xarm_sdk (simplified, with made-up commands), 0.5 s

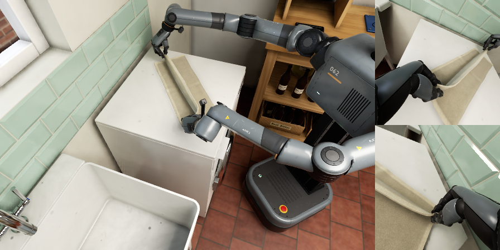R 523 -723 59, -10 2 -99, 99 -6 -10, 0, tips 16 35 125, 24 50 125, 6 47 125, -14 43 56. L 545 -262 58, -65 -53 -55, -76 48 43, 0, tips 15 -37 124, 24 -50 125, 6 -49 125, -14 -43 56. Camera 832 295 825, -24 -56 -80, -91 42 -2
right.set_servo_cartesian([522.7, -722.6, 59.2, -174.0, -0.6, 86.2])
right.set_gripper_position(0)
right.move_thumb(16.2, 35.1, 125.3)
right.move_index(23.7, 50.1, 124.7)
right.move_middle(5.6, 47.2, 124.8)
right.move_ring(-13.5, 42.5, 56.3)
left.set_servo_cartesian([545.2, -262.2, 58.1, 141.6, -45.6, -92.6])
left.set_gripper_position(0)
left.move_thumb(15.5, -37.4, 124.3)
left.move_index(23.7, -49.6, 124.6)
left.move_middle(5.6, -49.2, 124.9)
left.move_ring(-13.5, -42.6, 56.4)

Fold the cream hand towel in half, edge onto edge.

right.set_servo_cartesian([542.9, -722.0, 32.1, -171.5, 0.0, 86.2])
right.move_thumb(21.5, 73.2, 108.2)
right.move_index(22.8, 34.5, 117.8)
right.move_middle(5.6, 33.1, 116.0)
right.move_ring(-13.4, 42.6, 56.3)
left.set_servo_cartesian([562.7, -263.5, 33.4, 136.7, -45.2, -89.2])
left.move_thumb(21.2, -70.6, 108.8)
left.move_index(21.8, -32.4, 117.1)
left.move_middle(5.6, -34.4, 115.8)
left.move_ring(-13.3, -41.8, 57.1)
